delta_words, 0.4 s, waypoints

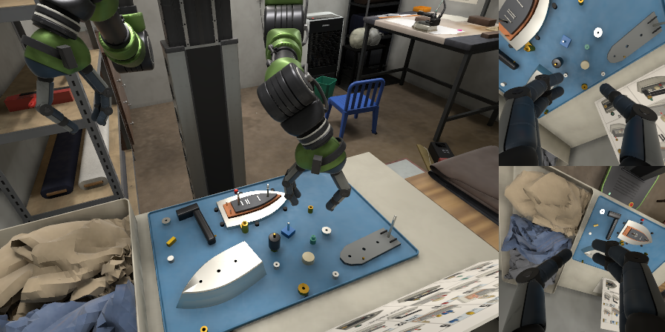R -305 241 485, 0 100 0, 66 0 75, 29, tips 0 -24 145, 12 23 147, -12 23 147. L 113 427 458, -3 100 3, 93 4 -36, 53, tips 0 36 145, 12 -35 146, -12 -34 147. Base. Camera 1419, -2 59 81, 100 4 0

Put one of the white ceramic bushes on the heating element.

R right 0 tipaway 0 close 1t500500500i500500499m500500499 L right 58 up 39 near 64 tipnear 1 ccw 19 tipleft 1 close 1t500500500i500500500m500500500 B500500500
